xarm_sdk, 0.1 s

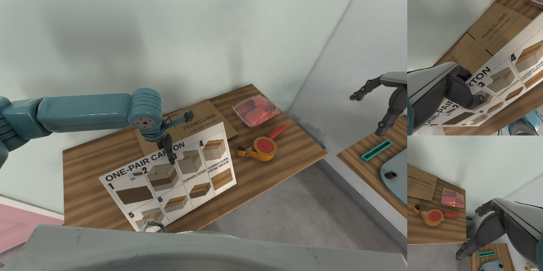R 411 -374 1220, 0 0 -100, 100 0 0, 96, tips 15 -12 123, 21 106 124, 4 106 125. L 346 128 1043, -41 -27 -87, -72 -49 49, 26, tips 15 -30 124, 21 -71 126, 4 -71 125. Base. Head 4 54. Camera 99 5 1517, 59 4 -81, 7 -100 0
right.set_servo_cartesian([411.2, -373.6, 1220.2, -179.9, 0.1, 90.0])
right.set_gripper_position(850)
right.move_thumb(15.0, -11.9, 123.1)
right.move_index(21.2, 105.6, 124.3)
right.move_middle(4.0, 106.2, 125.3)
left.set_servo_cartesian([346.0, 128.5, 1042.8, 150.6, 0.1, -56.1])
left.set_gripper_position(229)
left.move_thumb(15.2, -30.2, 124.3)
left.move_index(21.1, -70.9, 125.6)
left.move_middle(4.2, -71.2, 125.4)
base.move(0.0, 0.0, 0.0)
head.move(4.0, 54.0)

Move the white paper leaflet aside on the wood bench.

right.set_servo_cartesian([411.3, -373.5, 1220.2, -179.9, 0.1, 90.0])
left.set_servo_cartesian([345.9, 128.3, 1042.8, 150.6, 0.1, -56.1])
left.set_gripper_position(195)
left.move_thumb(15.2, -34.3, 124.3)
left.move_index(21.0, -70.8, 125.5)
left.move_middle(4.3, -70.1, 125.2)
head.move(3.9, 54.0)
